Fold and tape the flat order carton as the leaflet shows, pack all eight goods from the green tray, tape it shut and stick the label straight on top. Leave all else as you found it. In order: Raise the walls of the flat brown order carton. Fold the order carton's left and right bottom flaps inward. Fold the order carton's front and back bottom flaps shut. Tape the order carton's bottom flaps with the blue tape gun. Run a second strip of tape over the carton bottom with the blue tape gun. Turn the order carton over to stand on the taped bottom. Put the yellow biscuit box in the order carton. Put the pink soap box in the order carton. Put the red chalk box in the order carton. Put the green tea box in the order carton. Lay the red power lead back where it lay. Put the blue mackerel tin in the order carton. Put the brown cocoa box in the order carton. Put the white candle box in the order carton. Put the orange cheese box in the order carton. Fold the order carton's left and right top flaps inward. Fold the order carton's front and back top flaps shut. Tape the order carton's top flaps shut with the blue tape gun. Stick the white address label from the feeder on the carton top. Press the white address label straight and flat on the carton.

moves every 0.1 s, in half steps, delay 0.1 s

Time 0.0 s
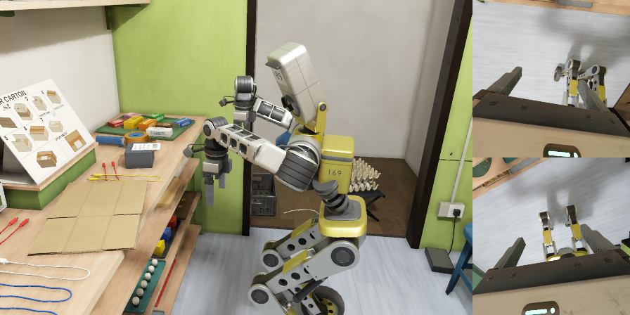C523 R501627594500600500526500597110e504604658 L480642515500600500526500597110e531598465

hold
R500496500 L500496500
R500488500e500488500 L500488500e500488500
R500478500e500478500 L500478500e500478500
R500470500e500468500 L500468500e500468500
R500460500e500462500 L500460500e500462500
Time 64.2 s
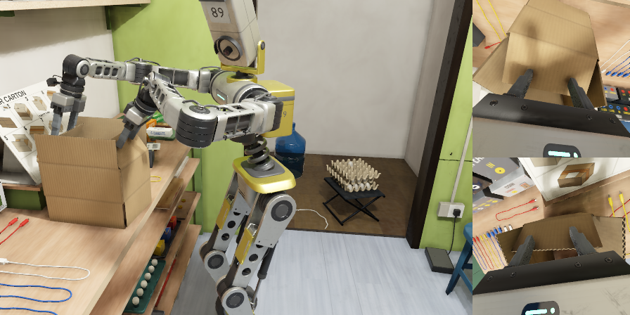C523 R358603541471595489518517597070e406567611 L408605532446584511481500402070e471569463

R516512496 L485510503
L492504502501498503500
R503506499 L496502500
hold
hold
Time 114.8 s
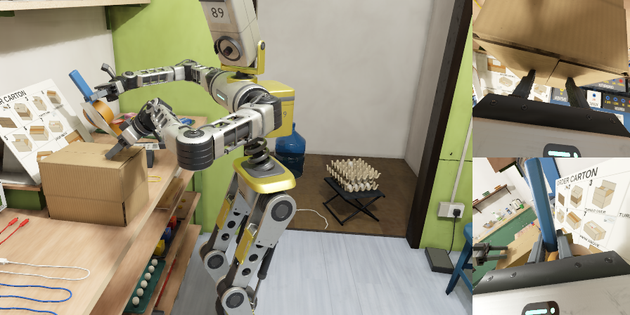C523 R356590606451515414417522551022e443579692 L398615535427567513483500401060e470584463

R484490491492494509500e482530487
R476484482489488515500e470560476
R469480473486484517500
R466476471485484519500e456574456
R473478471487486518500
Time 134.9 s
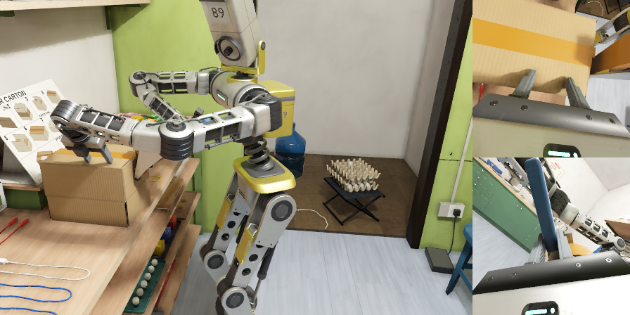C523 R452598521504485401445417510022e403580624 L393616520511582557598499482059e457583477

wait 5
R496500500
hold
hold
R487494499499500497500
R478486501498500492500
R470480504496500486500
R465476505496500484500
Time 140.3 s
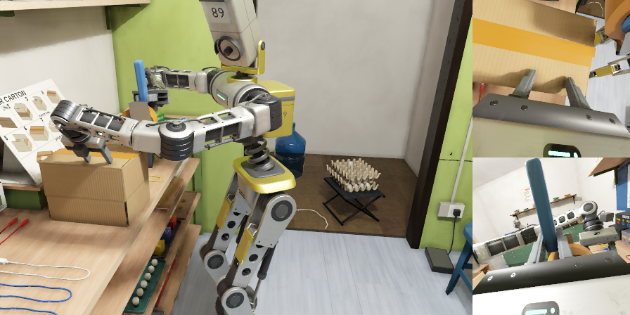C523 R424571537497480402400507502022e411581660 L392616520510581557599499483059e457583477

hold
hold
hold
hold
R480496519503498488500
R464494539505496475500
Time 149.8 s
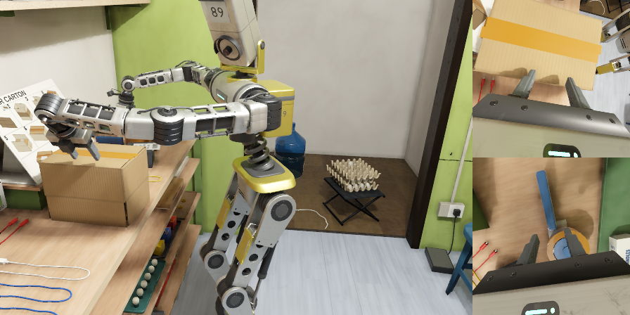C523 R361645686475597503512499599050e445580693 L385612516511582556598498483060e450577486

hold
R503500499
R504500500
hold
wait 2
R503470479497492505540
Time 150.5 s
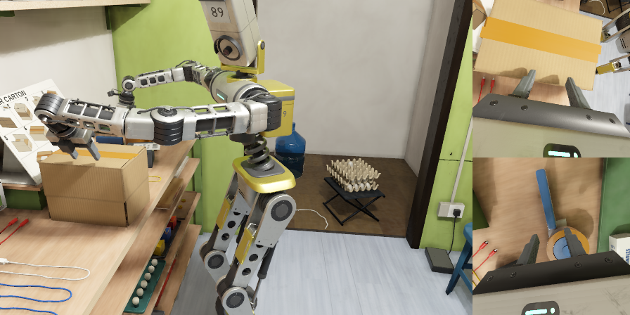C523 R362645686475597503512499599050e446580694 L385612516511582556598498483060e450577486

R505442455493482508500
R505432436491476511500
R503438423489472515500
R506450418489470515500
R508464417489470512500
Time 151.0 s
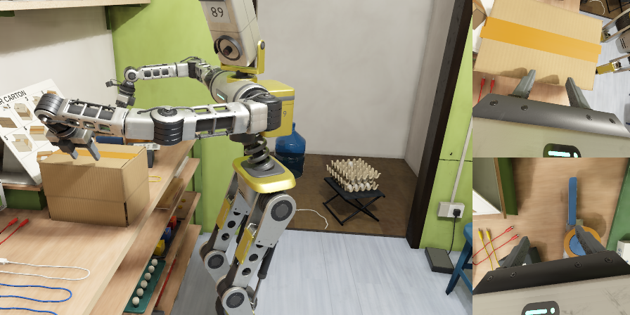C523 R363630669465593489489507599090e451576696 L385612516511582556598498483060e450577486

R511472416489470512500
R515476414489470515500
R520480410489470515500
R522482409489468515500
R526484407488468514500
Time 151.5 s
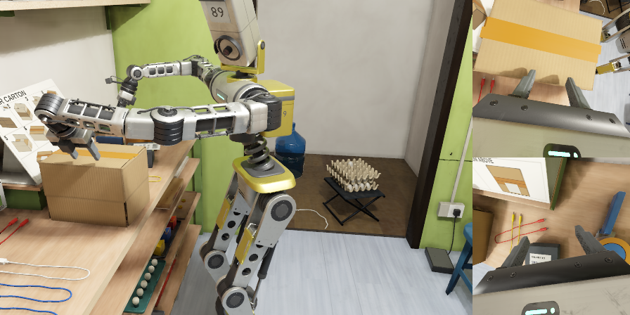C523 R367623645460586469459513590090e453575697 L385612516511582556598498483060e450577486

R529486406488468514500
R529488406489468515500
R527488405489468515500
R528490408488470514500
R529492410488470514500
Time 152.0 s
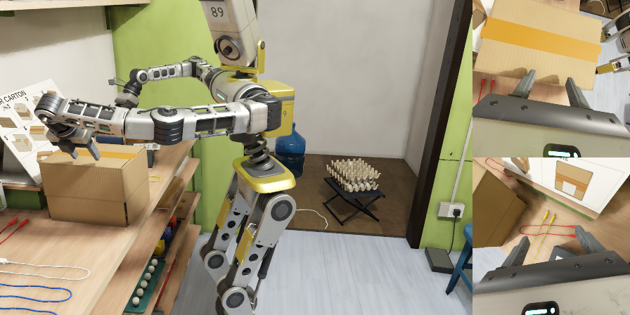C523 R375620619461576449433514573090e450576696 L385612516511582556598498483060e450577486

R527494414490470513500
R526496415490470513500
R524502422489472512500
R522508425490474513500
R523514428491474511500e466518483
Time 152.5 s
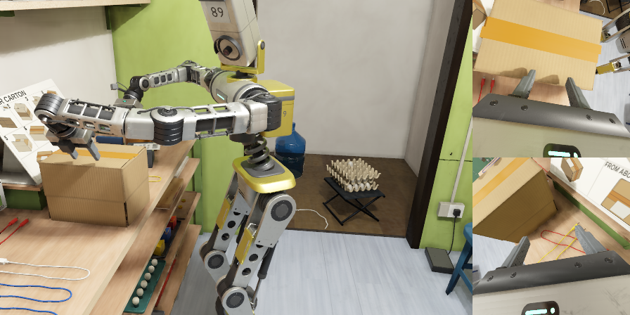C523 R381620598467567434416511553090e444580693 L385612516511582556598498483060e450577486

R523518432491474511500
R520520438491476511500
R520526440491476511500
R520526445491478511500
R518526448492480509500
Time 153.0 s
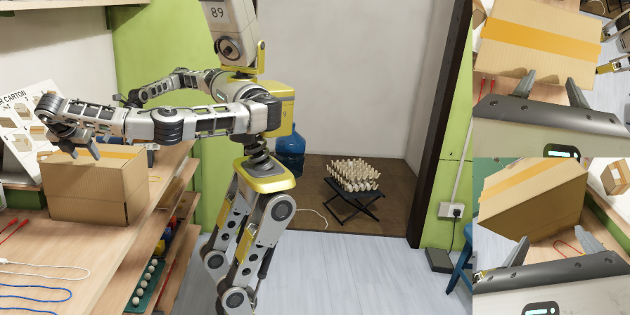C523 R388626579479558421404504529090e433588685 L385611516511582556598498483060e450577486

R515524453493480508500
R514522460493484508500
R508514477497490505500
R504504493
R500500500500500500500
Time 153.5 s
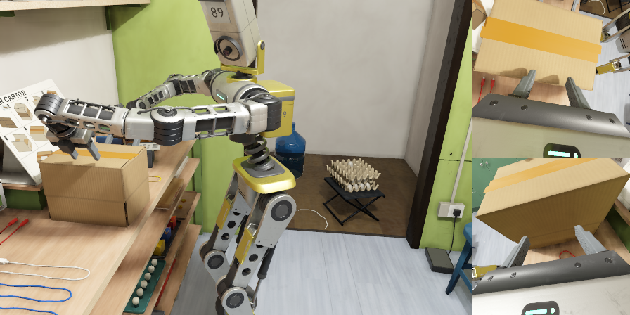C523 R390630570486553417401500517090e429593681 L385611516511582556598498483060e450577486

hold
R500500500
R501500498 L501500498 B500500499
L502500497 B500500497
R500500496500498500500 L503500495500498500500 B500500495
R501500494 L503500495 B500500493
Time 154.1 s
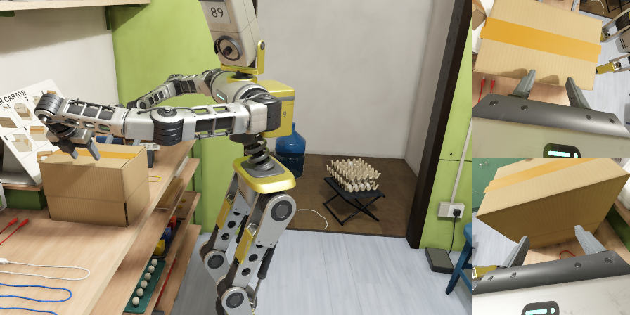C523 R391630571485553417402500517090e430593681 L385611516511582556598498482060e450577486

R500498493500498500500 L503500490500498500500 B500500492
R502500489500498500500 L506500490500498500500 B500500490
R501500487500496500500 L508500486500496500500 B500500488
R500500484500496500500 L507500483500496500500 B500500486
R499500481500496500500 L509500480500496500500 B500500484
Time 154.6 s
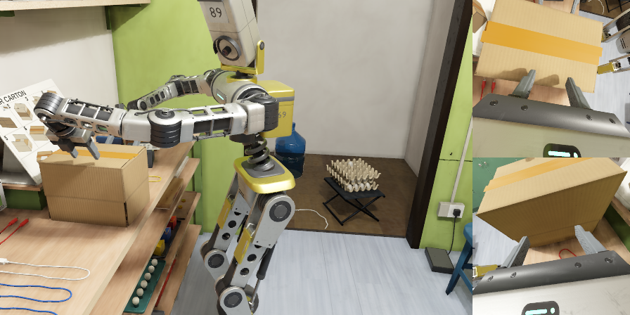C523 R390630572484553417402500519090e432594682 L384611518512582555598499481060e449578484

R501500478500494500500 L513500477500494500500 B500500483
R502500476500494500500 L513500473500494500500 B500500481
R503498471500494500500 L514500471500494500500 B500500480
R503500471500494500500 L515500470500492500500 B500500479
R502500469500492500500 L515500465500492500500 B500500479
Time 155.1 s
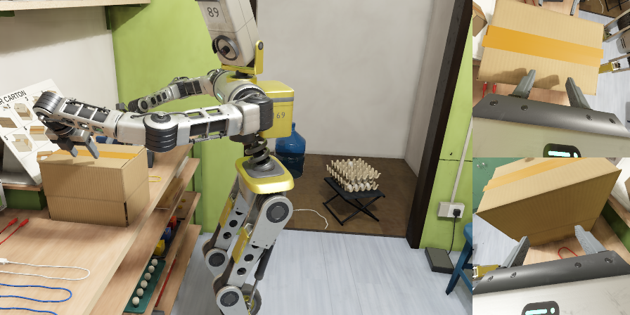C523 R390630574483553417402500520090e434597683 L383611520512583555598499480060e447579481

R501500466500492500500 L518500464501492498500 B500500478
R502500464500492500500 L518500464501492498500 B500500477
R502500464500492500500 L519500463500492500500e528498463 B500500476
R502500464500490500500 L518500460500492500500 B500500476
R503500463500490500500 L518500460500490500500 B500500476
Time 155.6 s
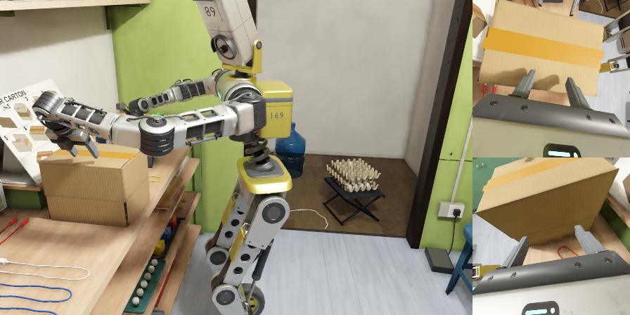C523 R390630575482553417402500521090e438600682 L383611521513582555598498479060e445580476

R501500462500490500500 L520500461500490500500 B500500477
R501500462500492500500 L521500459500492500500 B500500477
R504500461500492500500 L519500458500492500500 B500500477
R503500463500490500500 L518500460500490500500 B500500477
R500500463500490500500e477502473 L519500463500490500500 B500500478
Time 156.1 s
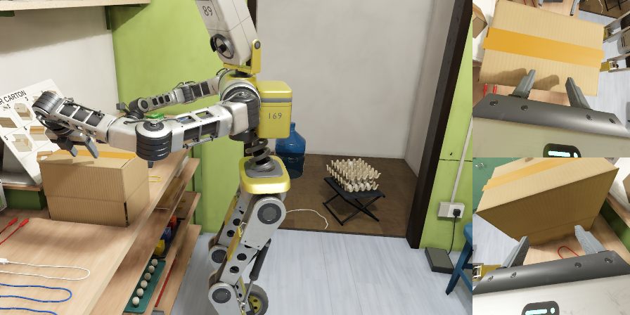C523 R390630575483553417402500520090e441602680 L383611521513583555598499479060e444582472

R500500463500492500500 L519500463500492500500 B500500479
R502500464500492500500 L517500462501492498500 B500500480
R504500465500492500500 L517500462501492498500 B500500481
R503500467500492500500 L518500464500492500500e530494471 B500500483
R502500469500492500500 L516500468500492500500 B500500484
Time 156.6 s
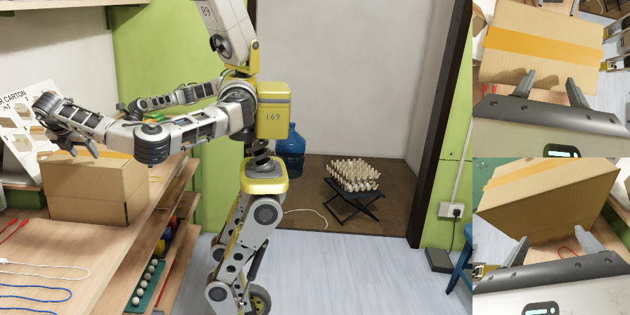C523 R390630574483553417402500520090e442603678 L383612520513582555598498480060e443583470

R500500472499494502500 L515500470500494500500 B500500486
R501500475499494502500 L513500473500494500500 B500500487
R502500476500494500500 L511500476500494500500 B500500489
R502500480500496500500 L510500478500496500500 B500500491
R501498482500496500500 L509500480500496500500 B500500493
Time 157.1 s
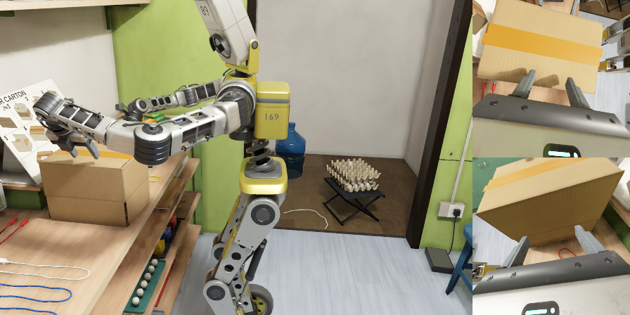C523 R390630572484553417402500519090e444604675 L384611518512582556598499481060e445582467

R499500486500496500500 L507500483500496500500 B500500494
R501500487 L507500488
R502500489500498500500 L506500490500498500500
R502500492 L505500491
R500500496500498500500 L501500494
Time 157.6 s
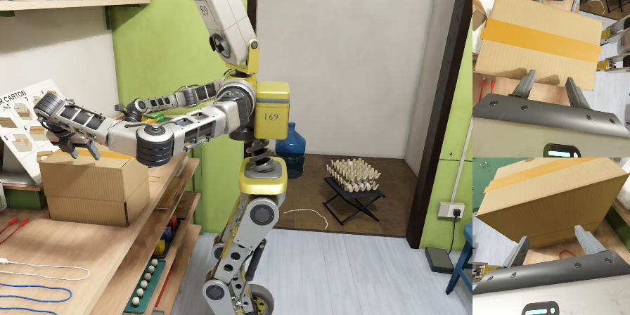C523 R390630571485553417402499517090e443605674 L385612516511582556598499483060e446582465

L501500498
hold
hold
R492490518502508497466 L501502505
R485478538504516493500 L502504508
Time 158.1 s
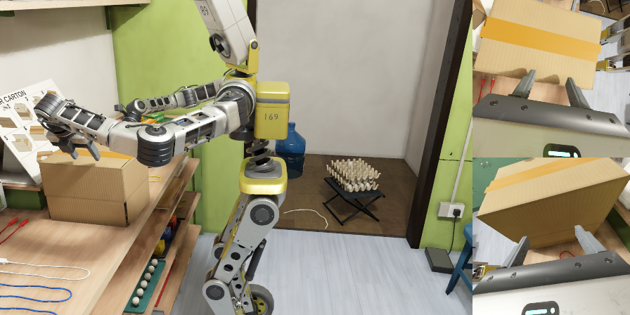C523 R390630570485553417402500517090e443605673 L385612516511582556598499483060e447582465

R481472549507520492500 L505504512
R482472552508520491500 L505504515502498501500
R479472557509522489500 L504504514
R479474561509524489500 L504504514
R478476566509524489500 L504504514499500502500
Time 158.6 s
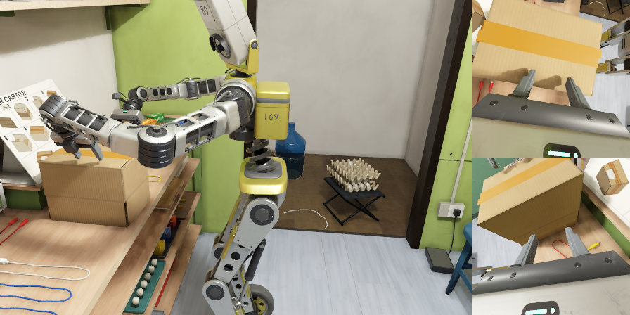C523 R384622587473561426408507539056e446596682 L386613520510582556599499483060e447583464

R476480569509526489500 L503504511
R474484573510526487500e515466527 L501506505
R475490576510528487500 L501506503
R472498581510528487500 L500506500
R472504585510528487500 L500506500
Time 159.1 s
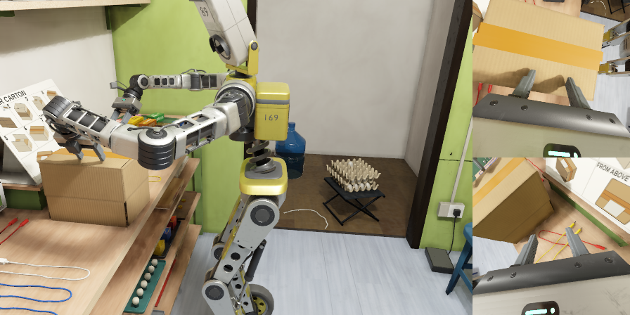C523 R379618605464570438421512560056e450589688 L387614521509582556599500484060e447584464

R471506590510530487500 L500506500
R470508591511530485500 L500506500
R469510593511532485500e510480510 L500506500
R469512593511532485500 L499508502
R471514594511532485500 L499508502
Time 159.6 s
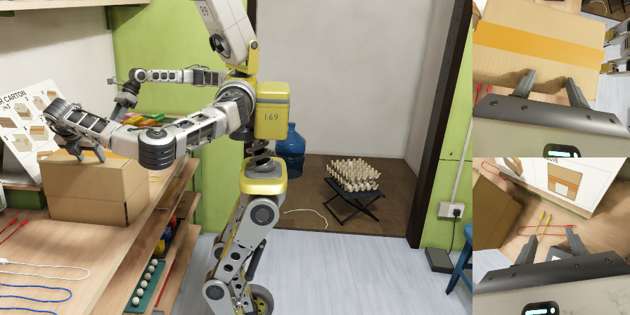C523 R370621632459581458446515583056e454584692 L387616522509582556599500484060e448584464

R474518593511532485500 L500508500
R475518592512530486500
R479518589512528486500
R482518584510528487500 L500508500
R485520579510528487500
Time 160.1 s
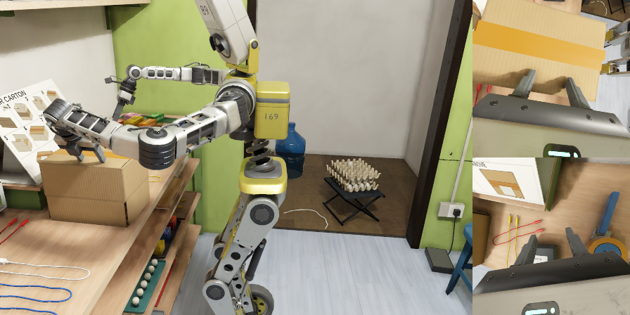C523 R364626658461590478473512596056e453583692 L387616522509582556599500483060e448584464

R488524574510526487500e492490493
R489528567509526489500
R490536561508524491500
R494546559509522489500
R496552555509520489500
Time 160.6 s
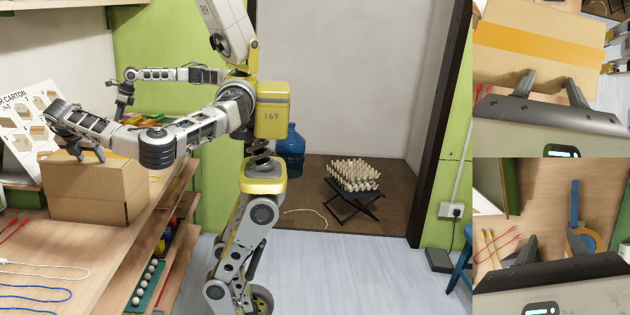C523 R361635676468595494497506600056e450583689 L387616522509582556599500483060e448584464

R497554549508520491500
R497552545507518492500
R498546536506516494500
R499528522
hold
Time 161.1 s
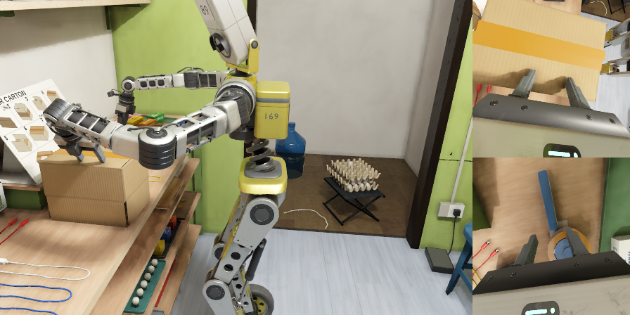C523 R361647686474597503512501599056e447587686 L387616522509582556599500483060e448584464

hold
hold
hold
R496514500500500500490
R490530501
R488542500
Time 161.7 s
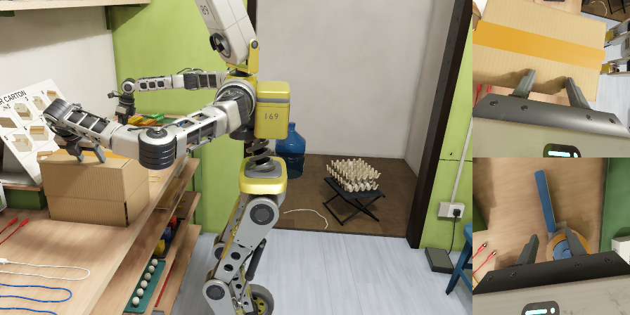C523 R360650687474597503512500599046e446588684 L387616522509582556599500483060e448584464

R487546499
R486550501
R486548501
R487542502
R489532503
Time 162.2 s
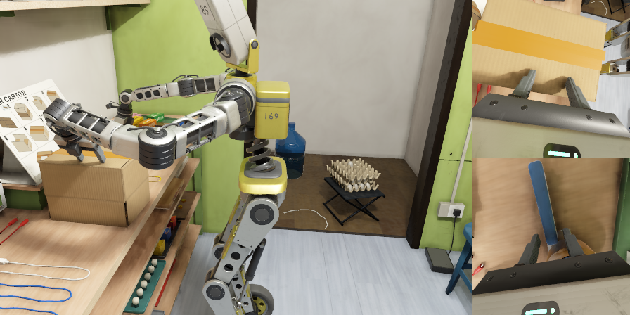C523 R357661687474597502512501599046e442593677 L387616522509582556599500483060e448584464

R495518501
R497506501
hold
hold
hold
R500500500
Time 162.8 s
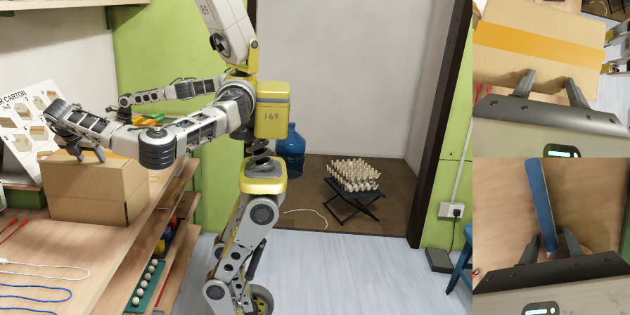C523 R356665688474597503512500599046e439596673 L387616522509582556599500483060e448584464

R500500500501500498460
R500500500501500498460
R498500499500500500471
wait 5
R498500499
hold
hold
R497474498 L500510500
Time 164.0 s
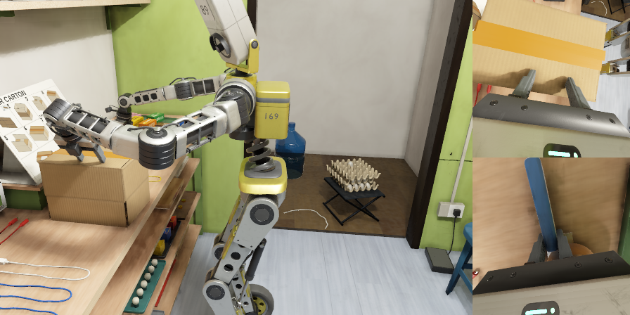C523 R356665688475597503512500599022e439596672 L387616522509582556599500483060e448584464

R497446498 L500512500
R499432502
R500432500500500500500e510464527
R493436500499496509500
R485442503499490518500
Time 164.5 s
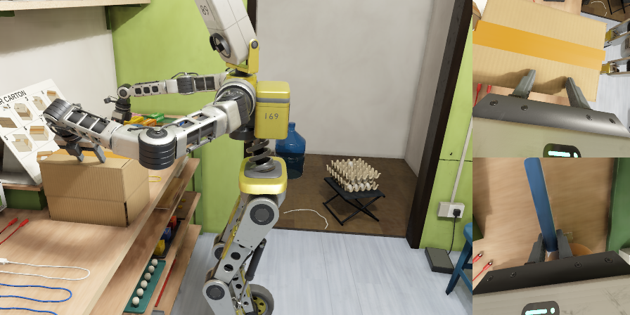C523 R355650688472596503512500599022e443588680 L387616522509582557599500483060e448584464

R480444502497486521500
R482442499499486522500
R483438493498486524500
R486436488498486524500
R489436482498486524500e530484529
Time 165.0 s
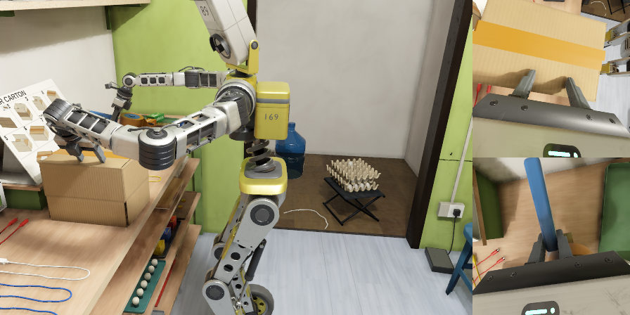C523 R350635687451587496499504600022e450585689 L387616522509582557599500483060e448584464

R491434476499484525500
R494434471500482523500
R495436465500482523500
R495438456499482525500
R497438450499480525500
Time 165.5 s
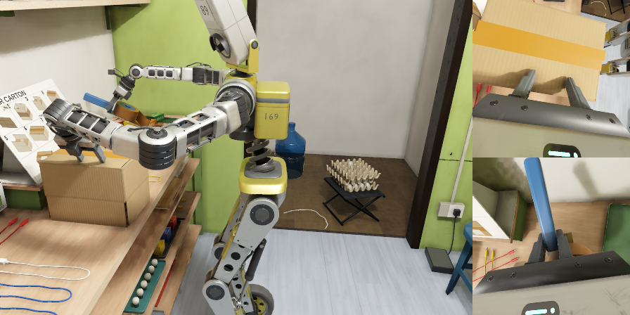C523 R348617679433573486482502598022e457583695 L387616522509582557599500483060e448584464

R498438443500478523500
R499440437500478523500
R499442433501478526500e508492507
R501442429501478526500
R505442422502478524500
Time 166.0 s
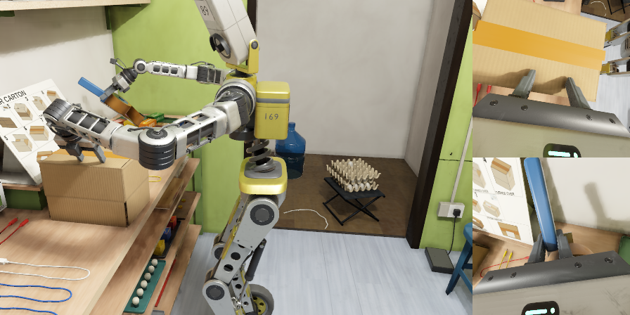C523 R348603665422557473465496593022e460582697 L387616522509582557599500483060e448584464

R507442416502476524500
R509446415502476524500
R512448415500476523500
R515450414499478525500
R518452413501478526500e489500491
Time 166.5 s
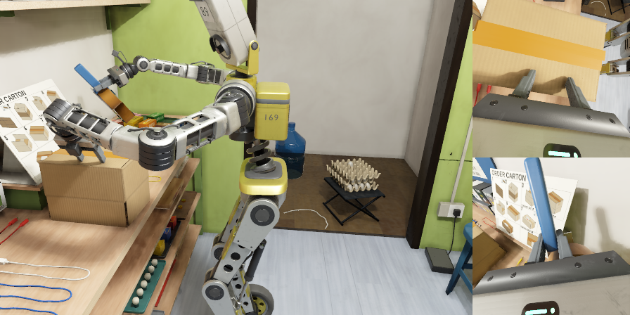C523 R351586640419536454446484582022e458583696 L387616522509582557599500483060e447584464

R520454412502476524500
R525458413500476523500
R530462411500478523500
R533462411500478523500e484498488
R535464412501476522500
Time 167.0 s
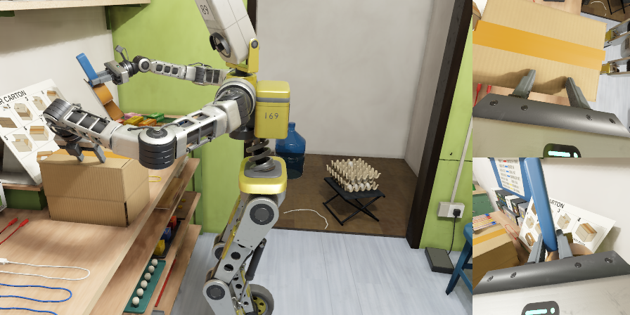C523 R357575618424519438436471571022e455584693 L387616522509582557599500483060e448584464

R536464413501476522500
R541468413499478522500
R543474417499478522500
R545476418500478521500
R548480417500478521500
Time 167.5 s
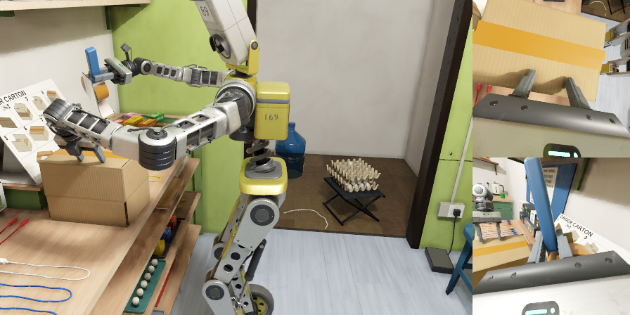C523 R367567595436504423429457556022e449585688 L387616522509582557599500483060e447584464

R549486415498478520500
R550488418499478518500e474502469
R552492421500478516500
R553494424500480516500
R555502425500480516500
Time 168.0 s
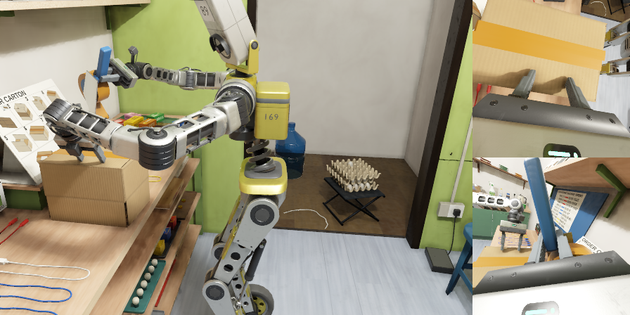C523 R383563570456492410427445540022e441588678 L387616522509582557599500483060e448584464

R555504428500480516500
R555506432498480515500e480532459
R556506435499482513500
R555508437499482513500
R556510438499482513500
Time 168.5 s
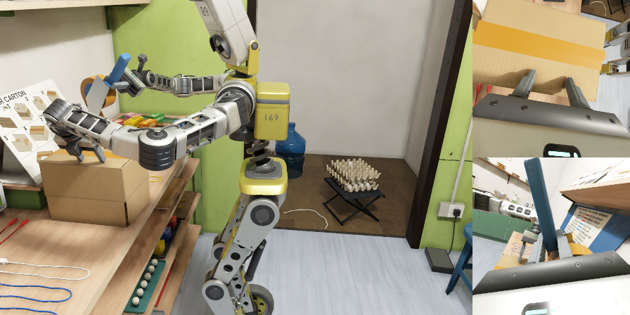C523 R396564553473487405429436529022e436593669 L387616522509582557599500483060e447585464

R555514444500482512500
R556514447500482512500
R554516450499484513500
R555516453499484513500
R559514458498484511500
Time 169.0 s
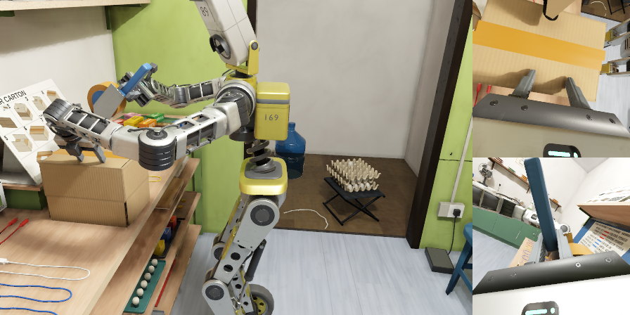C523 R412568538491484402432428518022e434602657 L387616522509582557599500483060e447584464

R558514459498484511500
R543524465499488509500
R523532472
R508524486501498503500
hold
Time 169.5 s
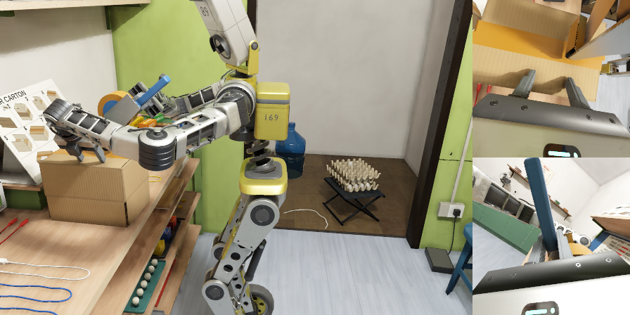C523 R424574527503483402436424511022e435611647 L387616522509582557599500483060e447584464

hold
hold
R501508498
R504516498
R505518499
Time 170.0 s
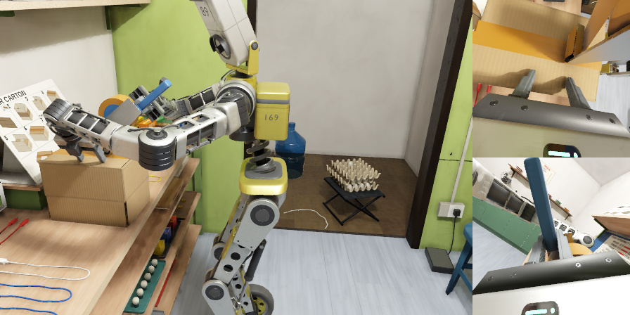C523 R425577527504483401436424510022e436614646 L387616522509582557599500483060e447584464

R505514499
R508510498
R514508496e499490506
R522506494
R532504493e492482507
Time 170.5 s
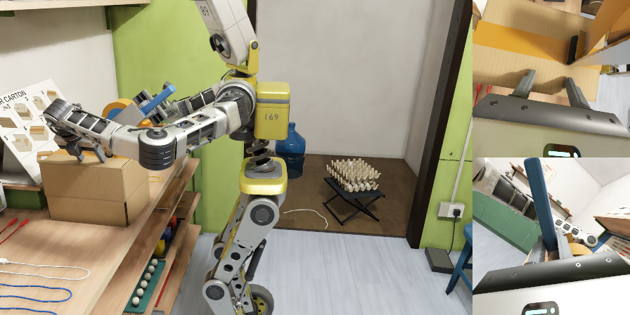C523 R428579526504483401438422511022e437614647 L387616522509582557599500483060e447584464

R537504491
R539502492
R538500494
R534502494
R529502494
